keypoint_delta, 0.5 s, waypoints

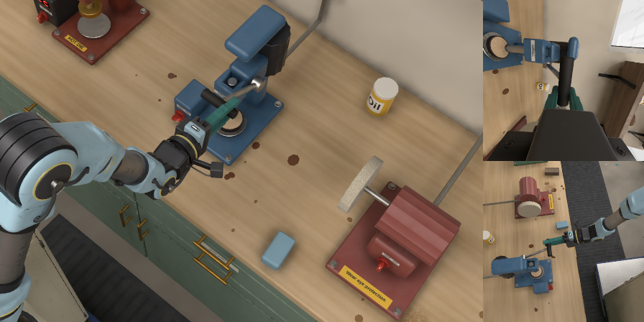R 53 1137 710, 61 21 77, 13 -98 17, 20. Camera 2298, 6 89 46, 100 -6 0

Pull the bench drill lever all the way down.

R496518494504468507497506499
